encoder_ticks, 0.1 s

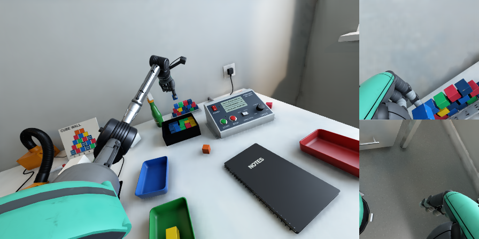R joints 51 109 -112 140 -17 -32 97, 168 -340 517, -33 0 -94, 94 0 -33, 96, tips 15 -12 123, 21 106 124, 4 106 125, -13 107 122, -28 104 102. L joints 92 61 -34 66 35 -88 42, 639 620 905, 8 3 -100, -55 -83 -7, 11, tips 15 -29 124, 15 -64 125, 7 -45 63, -10 -43 56, -22 -42 51. Torso joints 79. Base. Head 48 15. Camera 232 69 1119, 51 72 -48, 69 -67 -27
2627,3284,779,3640,1858,1680,3155,96,15,-12,123,21,106,124,4,106,125,-13,107,122,-28,104,102,3093,2747,1665,2797,2442,1044,2529,11,15,-29,124,15,-64,125,7,-45,63,-10,-43,56,-22,-42,51,79,0,0,2048,2593,2218

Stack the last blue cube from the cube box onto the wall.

2627,3284,779,3640,1859,1681,3155,96,15,-12,123,21,106,124,4,106,125,-13,107,122,-28,104,102,3151,2673,1642,2668,2389,1102,2496,0,16,-42,120,17,-52,121,7,-44,63,-10,-43,56,-21,-41,51,79,0,0,2048,2592,2220
